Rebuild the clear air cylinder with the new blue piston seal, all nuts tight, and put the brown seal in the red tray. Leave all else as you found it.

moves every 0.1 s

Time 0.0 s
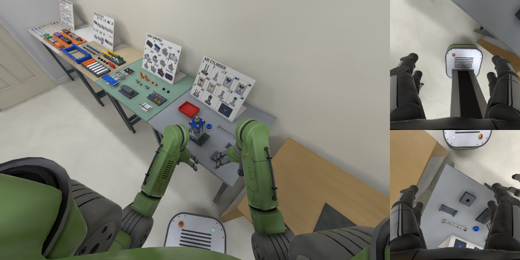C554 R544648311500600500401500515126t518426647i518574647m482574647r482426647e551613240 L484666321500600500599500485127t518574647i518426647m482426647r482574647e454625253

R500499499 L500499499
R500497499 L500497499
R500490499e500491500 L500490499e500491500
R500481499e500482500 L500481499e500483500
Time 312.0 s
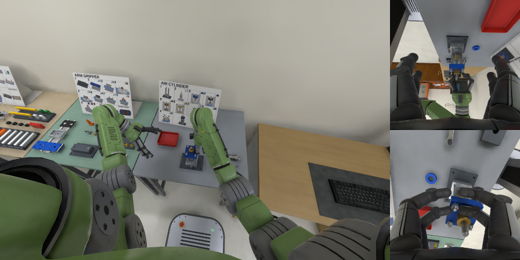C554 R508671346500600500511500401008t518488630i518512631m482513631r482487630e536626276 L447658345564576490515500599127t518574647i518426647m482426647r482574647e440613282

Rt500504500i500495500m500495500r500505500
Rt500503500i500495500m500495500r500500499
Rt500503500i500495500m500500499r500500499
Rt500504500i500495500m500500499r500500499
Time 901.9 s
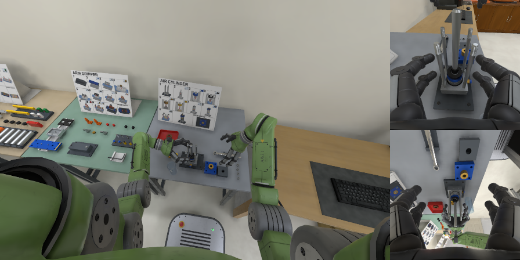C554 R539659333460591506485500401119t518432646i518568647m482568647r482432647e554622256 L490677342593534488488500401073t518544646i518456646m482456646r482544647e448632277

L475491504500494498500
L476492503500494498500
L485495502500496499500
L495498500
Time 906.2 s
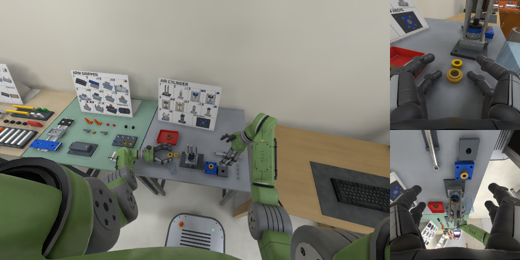C554 R539659334460591506485500401119t518432646i518568647m482568647r482432647e554622256 L463697350595526515516500401073t518544647i518456647m482466648r482532648e433632287

L501494499m500499500
L500492499r500499500
Lr500499500
hold
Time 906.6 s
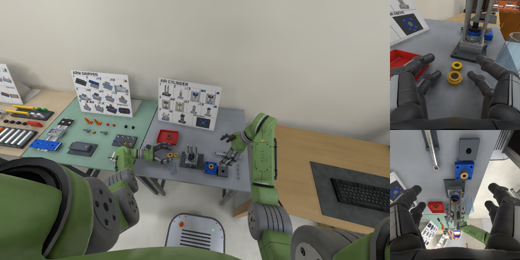C554 R539659333460591506485500401119t518432646i518568647m482568647r482432647e554622256 L463695349595526515516500401073t518544647i518456647m482465649r482533648e434633286

hold
L500501499
L500503499
L500504499
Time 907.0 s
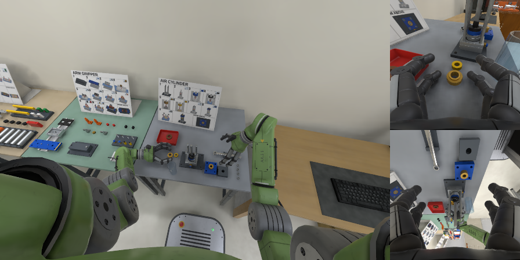C554 R539659333460591506485500401119t518432646i518568647m482568647r482432647e554622256 L463695349595526515516499401073t518544647i518456647m482465649r482533648e433633286

L500503499
hold
L501500499
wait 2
Lm500509498r500492498
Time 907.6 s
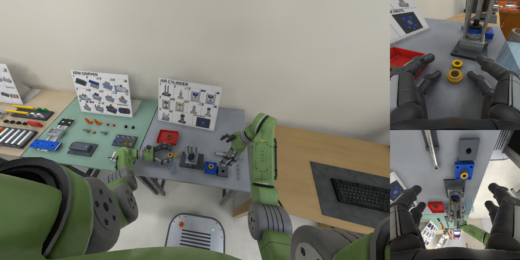C554 R539659333460591506485500401119t518432646i518568647m482568647r482432647e554622256 L463697350595526515516500401073t518544647i518456647m482465649r482533648e433632287

Lm500512498r500488498
Lm500512498
hold
Lm500504500
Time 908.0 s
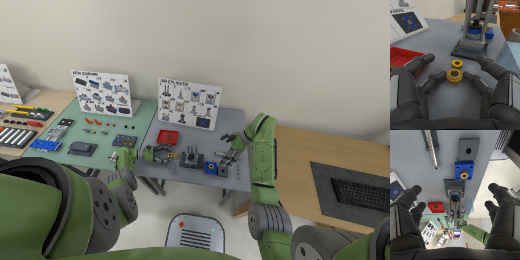C554 R539659333460591506485500401119t518432646i518568647m482568647r482432647e554622256 L463697350595526515516500401073t518544647i518456647m482477647r482523647e433632287

Lm500504500r500497500
Lm500506500r500496500
Lm500507499r500494499
Lm500508499r500493499
Lm500509498r500492498
Lm500509497r500492497
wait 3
L500498498
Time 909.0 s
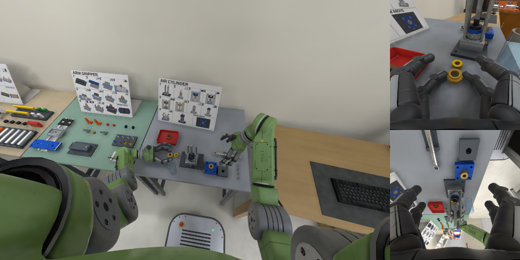C554 R539659333460591506485500401119t518432646i518568647m482568647r482432647e554622256 L463697350595526515516500401073t518544647i518456647m482479647r482522647e433632287

L500496498
L500493499
L501492499
L501494499
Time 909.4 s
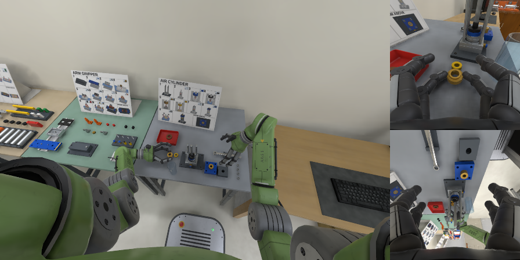C554 R539659333460591506485500401119t518432646i518568647m482568647r482432647e554622256 L462695349595526515516500401073t518544647i518456647m482479647r482522647e434633285

hold
hold
hold
L501496499
L501491499
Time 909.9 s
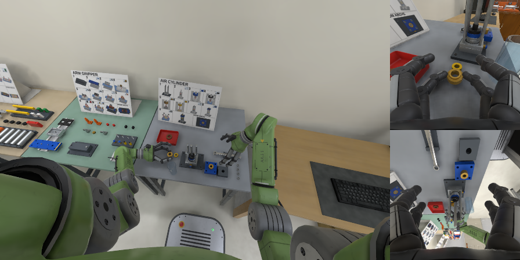C554 R539659333460591506485500401119t518432646i518568647m482568647r482432647e554622256 L463694349595526515516500401073t518544647i518456647m482479647r482522647e434633285

L501483499
L501475499
L502469499
L503467498500501500500
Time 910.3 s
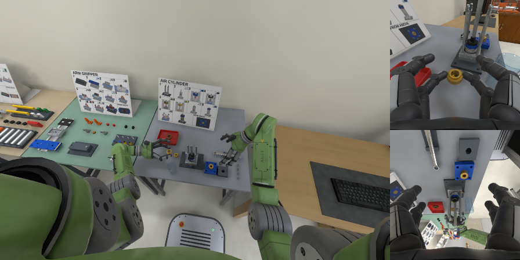C554 R539659333460591506485500401119t518432646i518568647m482568647r482432647e554622256 L463683349595527515516500401073t518544647i518456647m482479647r482522647e437633280

L507467497500502500500
L510468497500504499500
L514470496500505499500e506497496
L515471496501506499500e507498497
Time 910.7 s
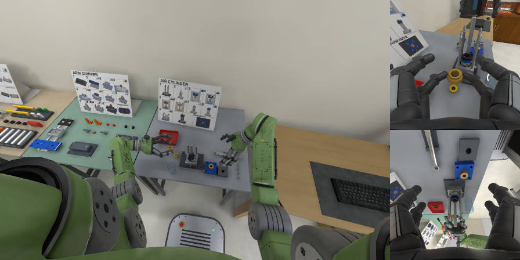C554 R539659334460591506485500401119t518432646i518568647m482568647r482432647e554622256 L466672349596527511512499401073t518544647i518456647m482479647r482522647e441631276

L516471495501506499500
L516470496500506499500
L516471496500506499500
L516471496500506499500
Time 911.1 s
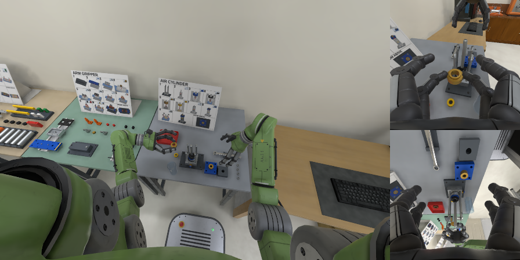C554 R539659334460591506485500401119t518432646i518568647m482568647r482432647e554622256 L474659347596527503503500400073t518544647i518456647m482479647r482522647e443629275

L517472495500506499500
L518473495500506500500
L521478494500506500500
L524484494500506499500
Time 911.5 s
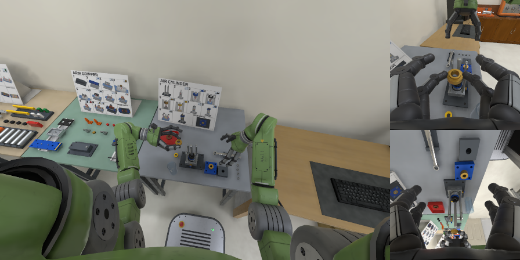C554 R539659334460591506485500401119t518432646i518568647m482568647r482432647e554622256 L481650345596527496496500400073t518544647i518456647m482479647r482522647e446626274

L528490493500506499500
L530496493500506499500
L528500493500505500500
L523502494500504500500
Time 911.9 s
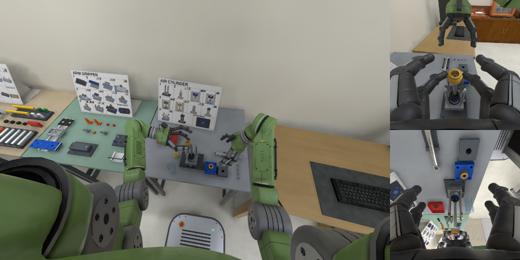C554 R539659334460591506485500401119t518432646i518568647m482568647r482432647e554622256 L493648342596526487487499401073t518544647i518456647m482479647r482522647e449626274

L515503496500503500500
L507503497
L502502498
hold
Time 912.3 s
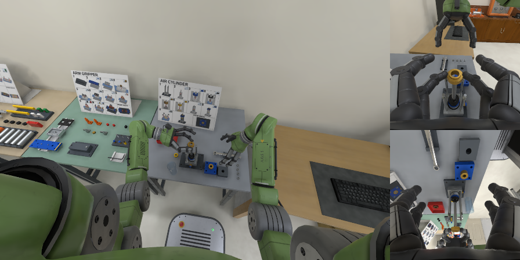C554 R539659333460591506485500401119t518432646i518568647m482568647r482432647e554622256 L496649341595526485485499401073t518544647i518456647m482479647r482522647e450626274

hold
L500501499
L501502499
L501504499
L500506499
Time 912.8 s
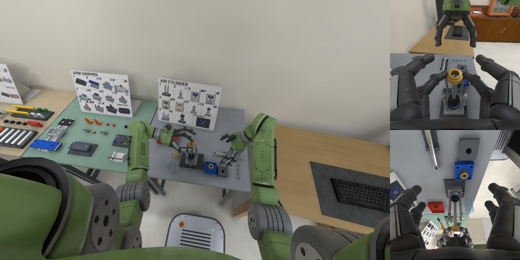C554 R539659334460591506485500401119t518432646i518568647m482568647r482432647e554622256 L497650341595526485485500401073t518544647i518456647m482479647r482522647e450627274

L500508499
L500510499
L500513499
L500517499
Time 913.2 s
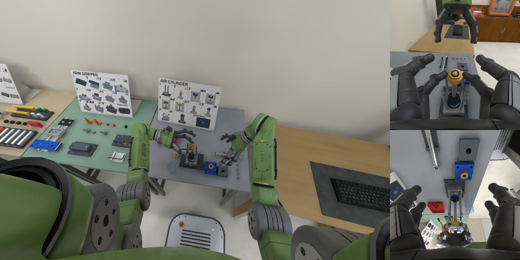C554 R539659334460591506485500401119t518432646i518568647m482568647r482432647e554622256 L497654341595526485485499401073t518544647i518456647m482479647r482522647e450628275

L500519499
L500519499
L500518500
L500519499
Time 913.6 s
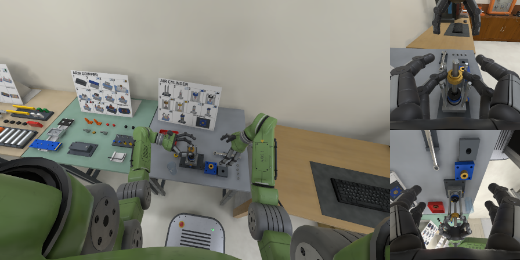C554 R539659333460591506485500401119t518432646i518568647m482568647r482432647e554622256 L497663341595526485485499401073t518544647i518456647m482479647r482522647e449630276

L500519499
L500519499
L500519499
L500518499
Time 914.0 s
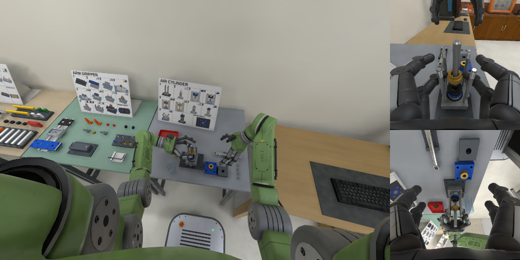C554 R539659333460591506485500401119t518432646i518568647m482568647r482432647e554622256 L497671341595526485485499401073t518544647i518456647m482479647r482522647e449631278

L499513499
L500508499
L500504498
hold
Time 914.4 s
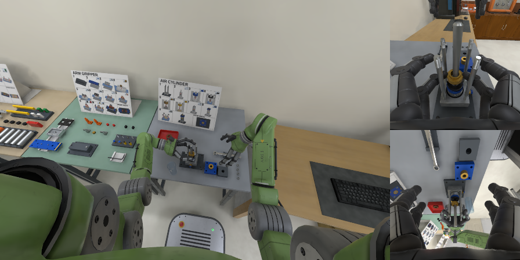C554 R539659333460591506485500401119t518432646i518568647m482568647r482432647e554622256 L497675341595526485485499401073t518544647i518456647m482479647r482522647e449632279

hold
hold
L501501499
L501503499
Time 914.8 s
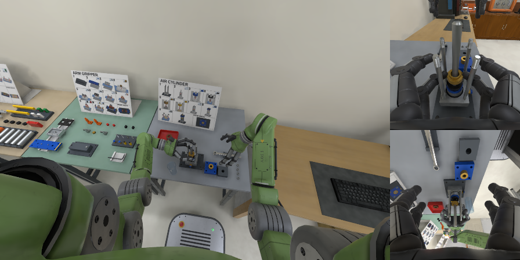C554 R539659333460591506485500401119t518432646i518568647m482568647r482432647e554622256 L497676341595526485485499401073t518544647i518456647m482479647r482522647e449632279

L500504499
L500503499
L500503499
L500502499
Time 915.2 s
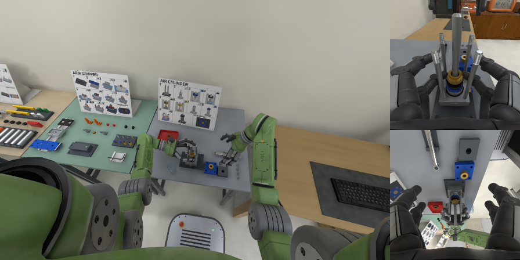C554 R539659333460591506485500401119t518432646i518568647m482568647r482432647e554622256 L497677341595526485485499401073t518544647i518456647m482479647r482522647e449632279

L500502499
L500501499
L500501499
hold
hold
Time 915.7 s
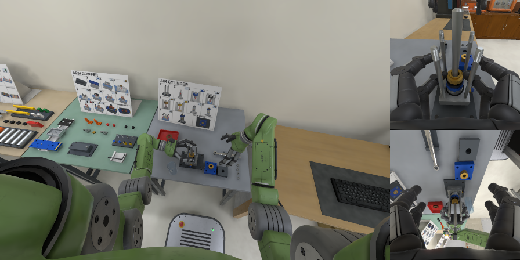C554 R539659334460591506485500401119t518432646i518568647m482568647r482432647e554622256 L497678341595526485485500401073t518544647i518456647m482479647r482523647e449633280

Lm500492500r500508500
Lm500493500
Lm500493499
Lm500493500r500505500
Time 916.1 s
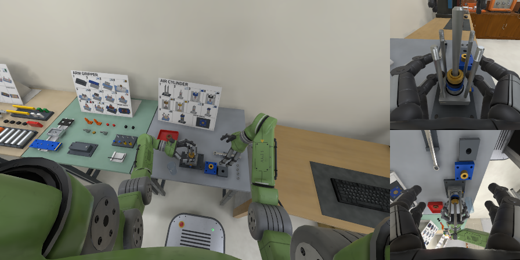C554 R539659333460591506485500401119t518432646i518568647m482568647r482432647e554622256 L497678341595526485485499401073t518544647i518456647m482472646r482530647e449633279

Lm500497500r500501500
hold
Lm500501500r500499500
Lr500499500
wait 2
R498498499499502499500t500506501i500495500m500494500r500506500
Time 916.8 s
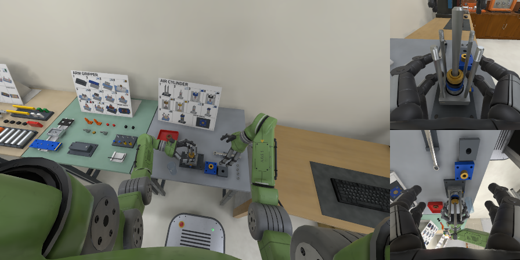C554 R539659333460591506485500401119t518432646i518568647m482568647r482432647e554622256 L497678341595526485485499401073t518544647i518456647m482470647r482530647e449633279

R494497499499505498500t500512501i500490500m500489500r500511500
R489495500498509497500t500512500i500489500m500488500r500512500 L499500498
R485493500496512495500i500489500m500488500r500511500
R482491501495514494500t500504500i500489500m500488500r500512500
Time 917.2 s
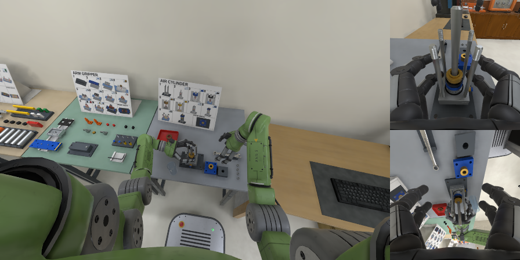C554 R534657334466594507471497404093t518445647i518555647m482553647r482446647e553622256 L496679341595526485485499401073t518544647i518456647m482470647r482530647e449633279

R480491501495515494500t500503500i500489500m500488500r500512500
R481491501494516494500t500505500i500489500m500488500r500512500
R481490501494516494500t500507500i500489500m500488500r500512500
R481490501495516494500t500509500i500489500m500488500r500512500
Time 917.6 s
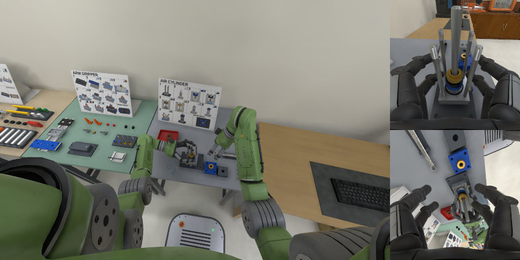C554 R527653335476597506450493414074t518452647i518541647m482539647r482461647e550620259 L496679341595526485485499401073t518544647i518456647m482470647r482530647e449633279

R480491500495515494500t500509500i500488500m500488500r500512500
R480492501495516494500t500509500i500488500m500488500r500512500
R481493501495516494500t500510500i500488500m500488500r500512500
R482495500496516495500t500512500i500487500m500489500r500511500e490490508
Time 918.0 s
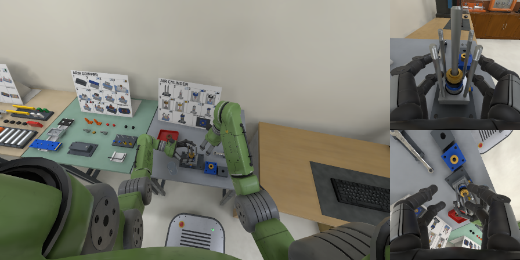C554 R519651336486599503431492428048t518464647i518528647m482525647r482475647e545617263 L496679341595526485485499401073t518544647i518456647m482470647r482530647e449633279

R482497499497517496500t500512500i500494500m500495500r500505500e491490505 Le500501501
R482499498498517497500t500512500i500494500m500496500r500504500e492493504 L501499499
R483499498498517498500t500503499i500497499r500503499e492497504
R483498499499518498500t500507497i500484495m500486495r500515495e491496505
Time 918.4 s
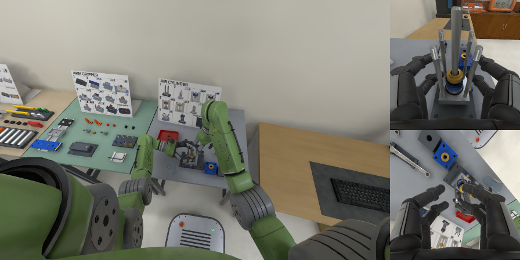C554 R512651335491600502415494448029t518475646i518520647m482520647r482480646e542615265 L497679341595526485485499401073t518544647i518456647m482470647r482530647e449633279

R483500499499518497500t500503500i500498500m500499500r500501500e491496505
R482500499499517497500
R483499499498517498500t500501501i500506502
R483498499498518498500t500505499i500494498m500493498r500507498
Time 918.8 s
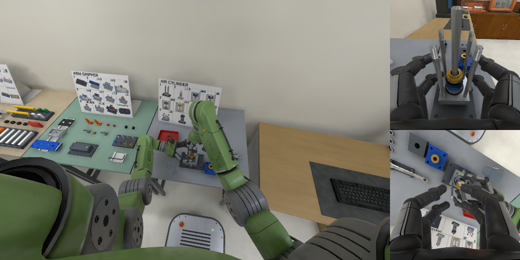C554 R504651336496600501404497472023t518479646i518518647m482518646r482481646e538614268 L497680341595526485485499401073t518544647i518456647m482470647r482530647e449633279

R483499499499518498500t500502500i500502500m500501500r500499500e490493507 Le500501501
R485503499499516498500
R488507499499514498500
R492513499499511499500
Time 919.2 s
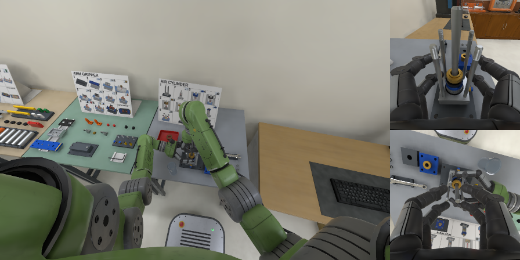C554 R498653336500600500400500494023t518481646i518519646m482518646r482481646e534613270 L497680341595526485485499401073t518544647i518456647m482470647r482530647e449634279

R496517499500509500500
R499515499500506500500
R500510499
R500504499501501500500
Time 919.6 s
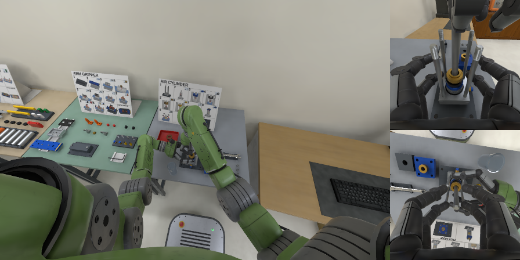C554 R497659336500600499400500501023t518481646i518520646m482519646r482481646e533616271 L497680341595526485485499401073t518544647i518456647m482470647r482530647e449634279

hold
hold
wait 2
R500500500
hold
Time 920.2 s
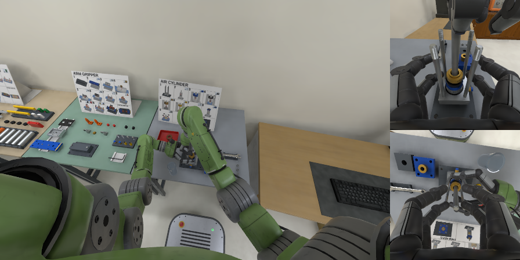C554 R497659336500600500400500501023t518481646i518520646m482519646r482481646e533617270 L497680341595526485485499401073t518544647i518456647m482470647r482530647e449634279

hold
hold
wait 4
Lm500508500r500491500
hold
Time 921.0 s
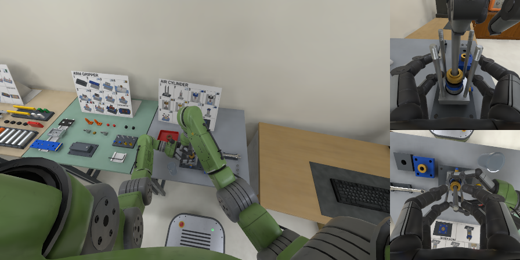C554 R497659336500600500400500501023t518481646i518520646m482519646r482481646e533617270 L497680341595526485485499401073t518544647i518456647m482474647r482526647e449634279

Lm500507500
hold
Lm500503500r500497500
Lm500505499r500496499
Lm500507499r500495498
Lm500508499r500494498
Lm500509498r500493497
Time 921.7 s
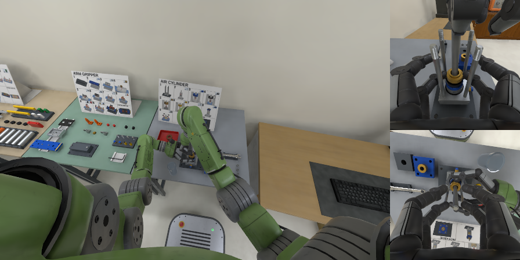C554 R497659336500600500400500501023t518481646i518520646m482519646r482481646e533617270 L497680341595526485485499401073t518544647i518456647m482478647r482522647e449634279

Lm500509497r500492497
hold
hold
Rt500504500i500495500m500496500r500504500
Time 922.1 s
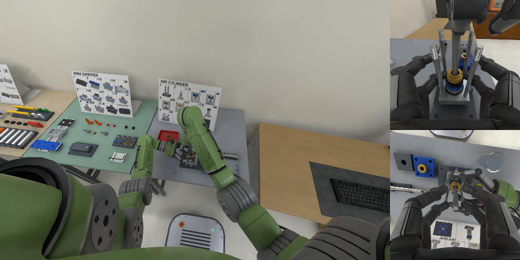C554 R497659336500600500400500501023t518481646i518520646m482519646r482481646e533617270 L497680341595526485485499401073t518544647i518456647m482478647r482522646e449634279

hold
Rt500504500i500495500m500496500r500504500
Rt500504500i500495500m500496500r500504500
Rt500504500i500495500m500496500r500504500
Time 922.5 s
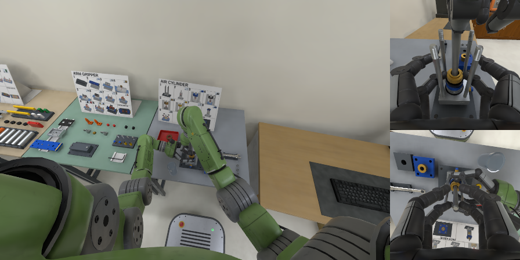C554 R497659336500600500400500501011t518486646i518513647m482514646r482486646e533617270 L497680341595526485485499401073t518544647i518456647m482478647r482522646e449634279

Rt500504500m500496500r500504500
Rt500506497i500490496m500490496r500509496
Rt500515492i500477487m500476487r500523488
Rt500522487i500468478m500465478r500534478
